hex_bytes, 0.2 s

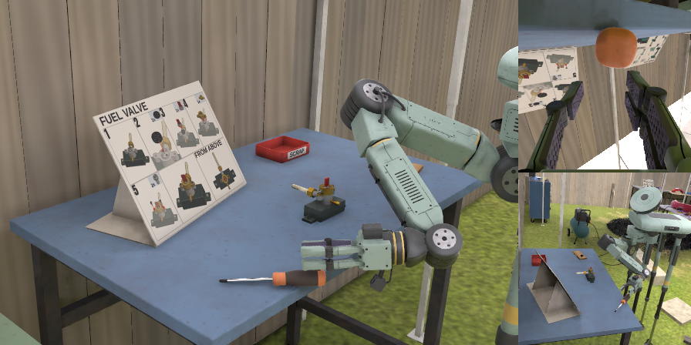R 119 567 1086, -99 12 7, -8 -10 -99, 50. Base. Camera 631, 1 35 94, 100 -3 0

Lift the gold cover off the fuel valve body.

7617937F18CB86E8FD951800800800
